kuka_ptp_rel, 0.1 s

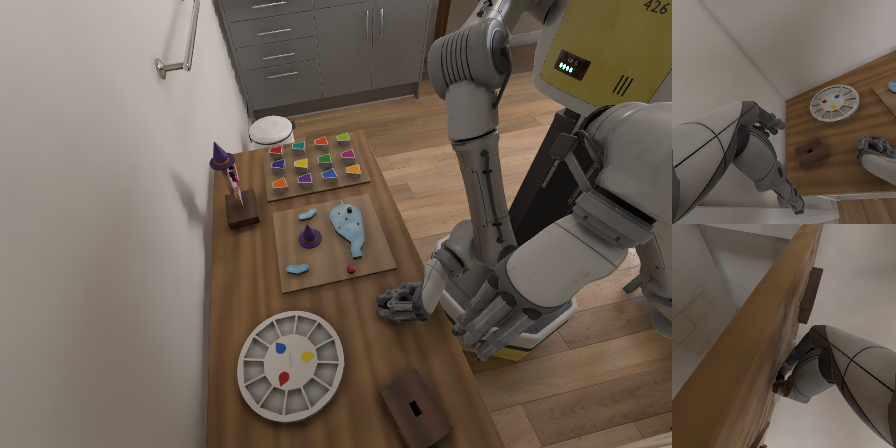R joints 97 -7 -131 74 -149 71 -109, 667 58 12, 70 -56 -44, 63 78 0, 1, tips 16 38 135, 17 64 136, 7 48 74, -11 45 65. L joints 42 31 -15 122 30 -116 40, 631 240 277, 0 0 -100, -100 0 0, 104, tips 9 10 133, 25 -112 135, 6 -113 135, -11 -113 131. Torso joints 744. Camera 886 307 689, -29 -57 -77, -85 52 -7

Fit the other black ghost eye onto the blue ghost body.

R: PTP_REL {A1 0.41, A2 1.49, A3 0.96, A4 1.11, A5 0.00, A6 -1.88, A7 0.99}
R: GRIP(0.0)
